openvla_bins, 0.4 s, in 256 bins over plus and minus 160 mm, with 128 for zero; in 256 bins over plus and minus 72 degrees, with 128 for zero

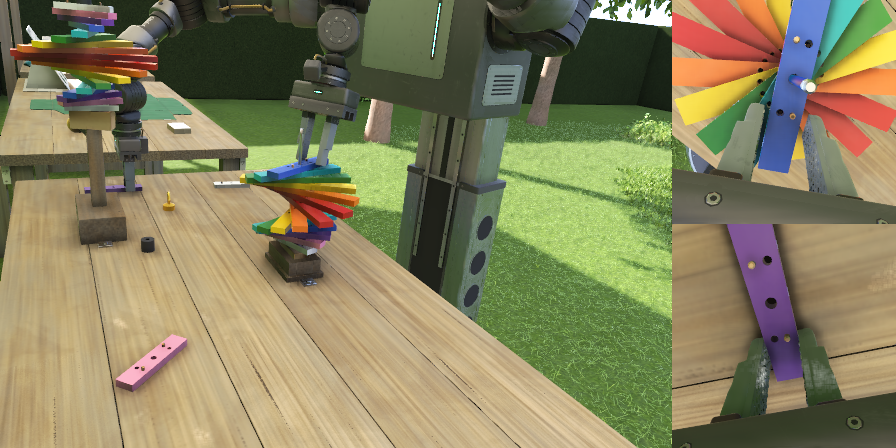R -495 -95 1277, -9 93 36, -45 -36 82, 23. L -42 -118 926, -22 96 14, -84 -26 48, 32. Base. Camera 427, 9 -93 -36

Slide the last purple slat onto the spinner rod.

128 126 127 128 128 128 0 128 127 127 128 128 128 98 128 128 128
